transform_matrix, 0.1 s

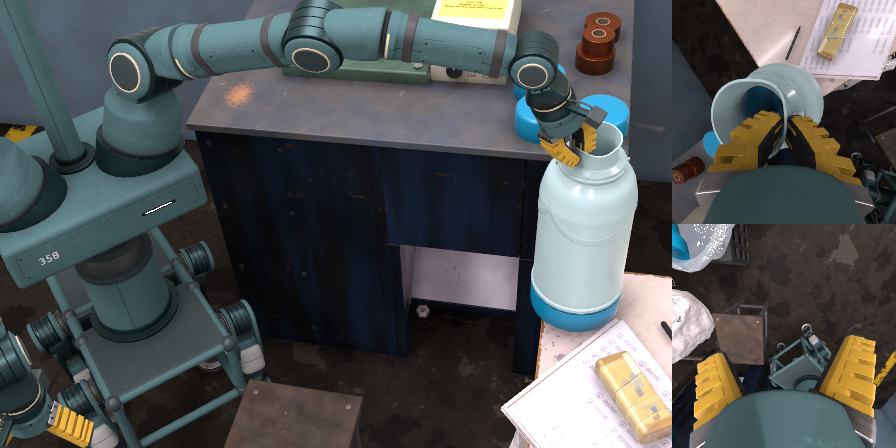R 546 -241 876, 0 0 -100, -53 -85 0, 87. L 624 688 1003, 24 31 -92, 2 -95 -31, 3. Camera 1429 -133 1997, -64 30 -71, 51 85 -10
right matrix: 0.849 -0.528 0.001 0.546 -0.528 -0.849 -0.001 -0.241 0.001 0.000 -1.000 0.876; gripper: 0.087
left matrix: 0.970 0.023 0.243 0.624 -0.055 -0.950 0.307 0.688 0.238 -0.311 -0.920 1.003; gripper: 0.003

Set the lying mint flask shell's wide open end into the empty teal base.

right matrix: 0.849 -0.528 0.000 0.546 -0.528 -0.849 -0.001 -0.241 0.001 0.000 -1.000 0.876
left matrix: 0.971 -0.006 0.239 0.623 -0.079 -0.952 0.297 0.689 0.226 -0.307 -0.925 1.000; gripper: 0.000
